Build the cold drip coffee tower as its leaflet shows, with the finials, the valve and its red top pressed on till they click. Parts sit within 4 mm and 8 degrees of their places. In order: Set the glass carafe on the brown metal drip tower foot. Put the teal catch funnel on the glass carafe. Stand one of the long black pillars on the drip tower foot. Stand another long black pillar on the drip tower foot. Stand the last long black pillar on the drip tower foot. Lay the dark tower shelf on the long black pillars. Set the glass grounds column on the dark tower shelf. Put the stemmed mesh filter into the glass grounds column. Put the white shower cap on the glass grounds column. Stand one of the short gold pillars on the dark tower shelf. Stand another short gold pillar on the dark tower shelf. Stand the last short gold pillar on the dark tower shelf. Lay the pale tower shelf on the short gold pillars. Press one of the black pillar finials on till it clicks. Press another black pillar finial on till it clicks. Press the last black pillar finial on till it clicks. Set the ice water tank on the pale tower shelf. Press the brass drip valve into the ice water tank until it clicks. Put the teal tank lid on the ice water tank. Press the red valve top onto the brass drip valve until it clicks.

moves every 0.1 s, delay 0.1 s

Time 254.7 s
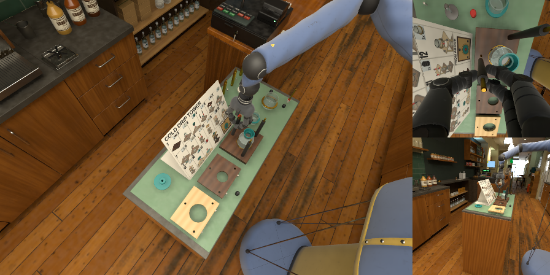C562 R554717387502600500582498443006t500483676i515517678m485507677e639584428

hold
hold
R501498500i500494498
hold
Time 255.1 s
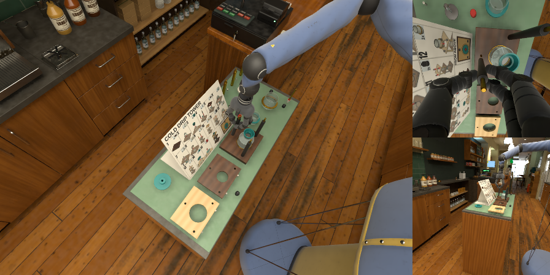C562 R554717387502600500582498443006t500483676i515517678m485507677e640584428

hold
hold
R503500502
R505502505
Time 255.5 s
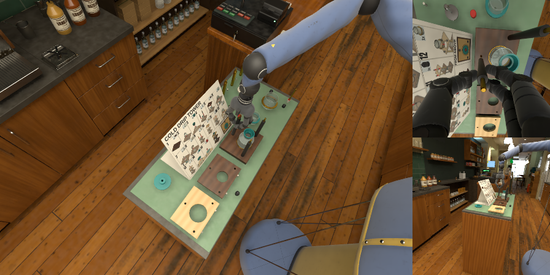C562 R554717388502600500582498443006t500483676i515517678m485507677e640584428

R505503504
R503503501
R502501500
hold
